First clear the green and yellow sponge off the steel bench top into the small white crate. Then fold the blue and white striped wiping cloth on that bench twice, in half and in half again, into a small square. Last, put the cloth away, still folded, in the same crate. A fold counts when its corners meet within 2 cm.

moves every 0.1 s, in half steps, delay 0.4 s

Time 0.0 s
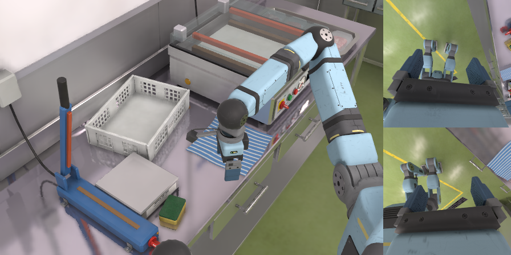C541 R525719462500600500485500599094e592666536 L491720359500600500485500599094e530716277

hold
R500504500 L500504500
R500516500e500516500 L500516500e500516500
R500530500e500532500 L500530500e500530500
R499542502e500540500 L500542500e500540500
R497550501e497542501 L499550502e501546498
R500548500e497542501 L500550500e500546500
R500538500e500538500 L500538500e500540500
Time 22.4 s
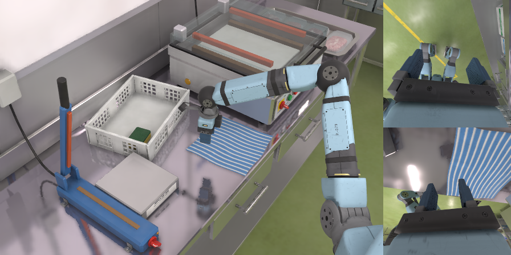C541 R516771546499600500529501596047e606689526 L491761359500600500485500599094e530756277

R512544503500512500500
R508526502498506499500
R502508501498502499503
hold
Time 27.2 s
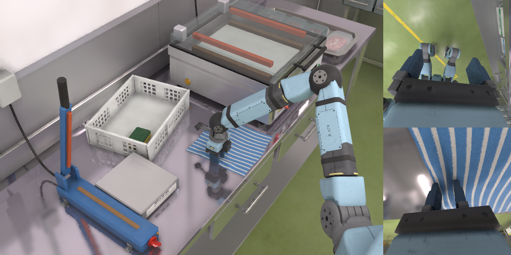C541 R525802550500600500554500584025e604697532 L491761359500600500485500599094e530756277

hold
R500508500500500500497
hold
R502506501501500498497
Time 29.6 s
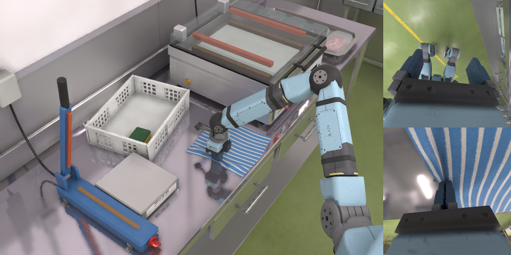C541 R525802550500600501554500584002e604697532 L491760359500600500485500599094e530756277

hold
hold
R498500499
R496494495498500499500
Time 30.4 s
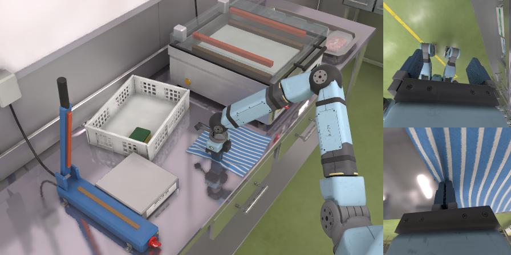C541 R525802550500600500554500584002e604697532 L491761359500600500485500599094e530756277

R478498478
R478498478
R479498476
R481498477
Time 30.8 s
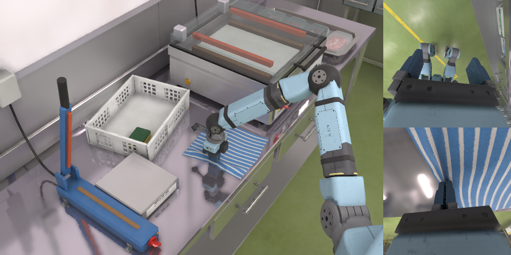C541 R521800545500600500554500584002e602696531 L491760359500600500485500599094e530756277

R481498477e484498495
R481500477
R478498478
R478498478
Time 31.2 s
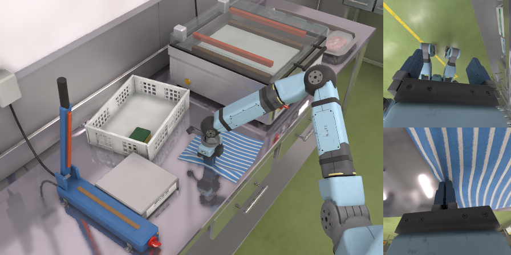C541 R517800541500600500554500584002e599697531 L491760359500600500485500599094e530756277

R481500477
R483500478
R485500482
R488500488
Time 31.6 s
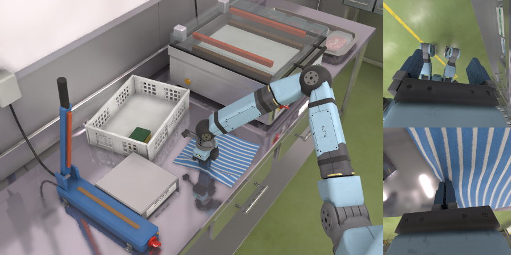C541 R512799535500600500554500584002e595697531 L491760359500600500485500599094e530756277

R494500494
hold
hold
hold
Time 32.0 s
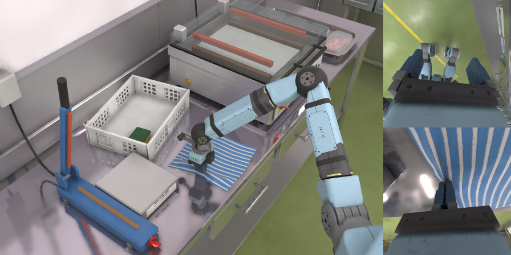C541 R509799531500600500554500584002e592697530 L491761359500600500485500599094e530756277

R502494501496500502500e509498501
R502484501490500506500
R502474504486500508500
R503470507482498510500
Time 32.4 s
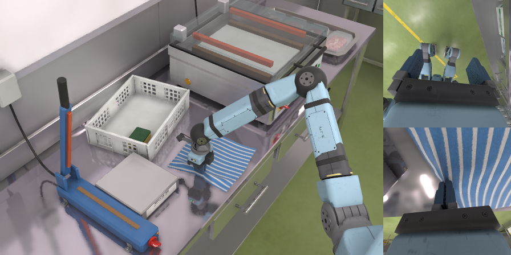C541 R509799531500600500554500584002e592697530 L491760359500600500485500599094e530756277

R506470510481498512500
R507470511481498512500
R507472511481498512500
R506472513479500511500
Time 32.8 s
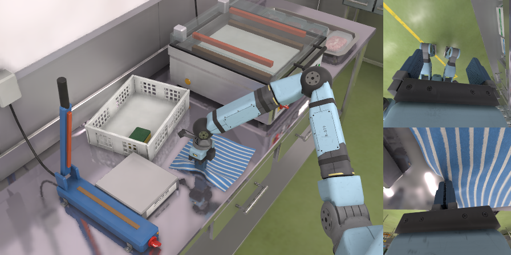C541 R509795531495600492553509584002e597698532 L491761359500600500485500599094e530756277

R509474517478500513500
R511474521478498513500
R513476522478498513500
R513480522478500513500
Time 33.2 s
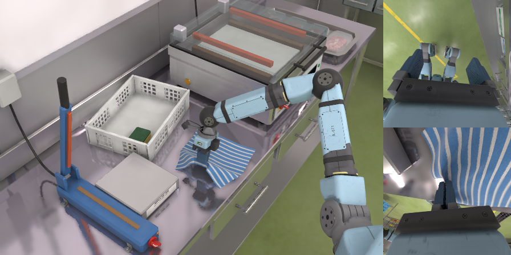C541 R510788534486596477550527582002e607703536 L491761359500600500485500599094e530756277

R512484523478500513500e535546519
R512488523478498513500e536560521
R512490523478498513500e533558519
R513492522478498513500e530554516
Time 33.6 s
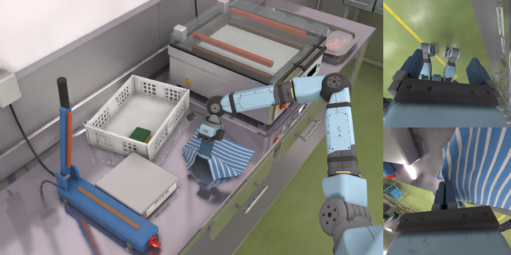C541 R513782538477589461546545576002e616710539 L491761359500600500485500599094e530756277

R513490524478500513500e525552513
R514494527478500513500e523552512
R516494528477498514500e520550510
R517494526477498514500e516546507
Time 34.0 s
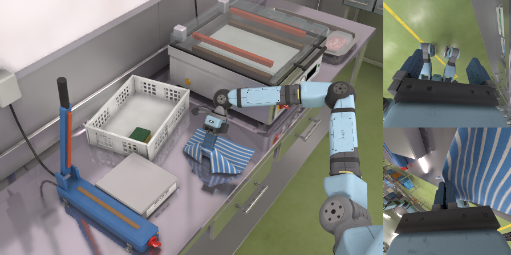C541 R516780544469578446540562568002e624721544 L491760359500600500485500599094e530756277

R511496521482500510500e513538505
R508496514489500507500
R505498508
R501498503497500501500
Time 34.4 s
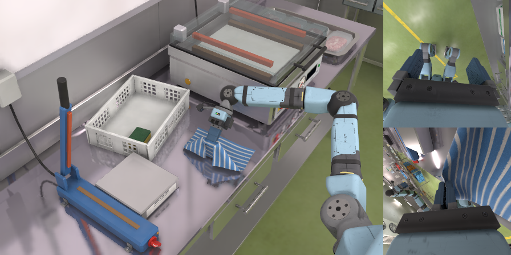C541 R519778550462564434532577556002e630732546 L491761359500600500485500599094e530756277

hold
hold
hold
hold
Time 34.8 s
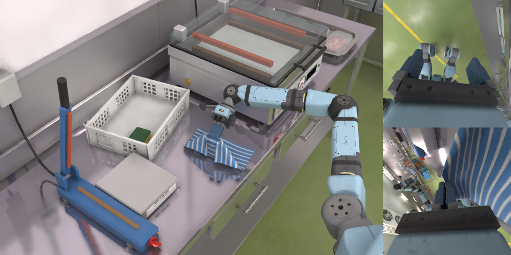C541 R521777552459557429528582550002e631738547 L491761359500600500485500599094e530756277

hold
R502506501504500498500e502510501
R504512505507500497500
R505518508510500494500e502510501
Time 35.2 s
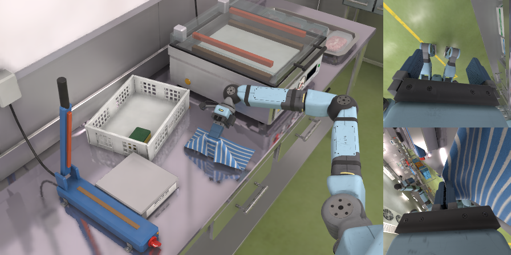C541 R521777552459557429528582549002e631738547 L491761359500600500485500599094e530756277

R506524510514500492500
R506526510514500492500
R506524510515500490500
R507524511518500490500
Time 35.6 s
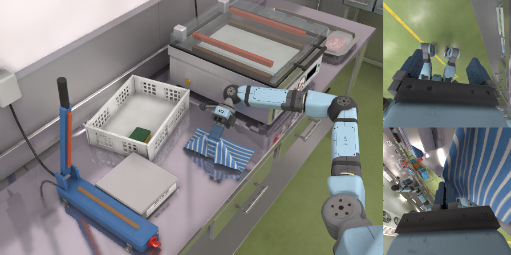C541 R521779553460560431530580552002e631739547 L491761359500600500485500599094e530756277

R507526511518500490500
R506524513518500490500
R506524513518500490500
R506518510514500492500
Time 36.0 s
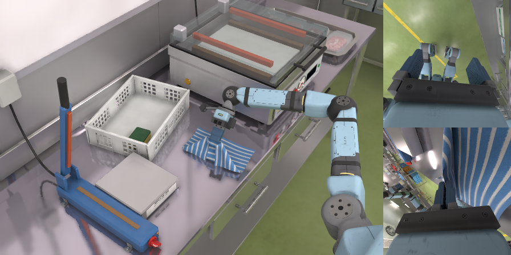C541 R522785556465571439535571561002e631739547 L491760359500600500485500599094e530756277

R505512508510500494500
R504508505
hold
hold
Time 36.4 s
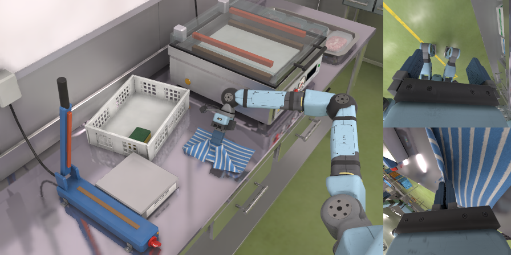C541 R524790558470581449540559570002e630736547 L491761359500600500485500599094e530756277

hold
hold
R498504499504500498500
R498508496507500497500
